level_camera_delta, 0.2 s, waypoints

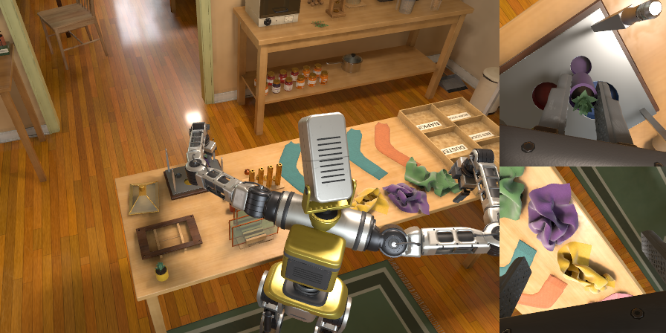R 804 1130 1089, 2 96 29, -8 29 -95, 110. L -166 1351 1448, 9 98 17, 90 -1 -43, 23. Base. Camera 1449, 2 69 72, 100 -3 0

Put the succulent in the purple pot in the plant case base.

R500500500 L503520512501500501477 B500500500
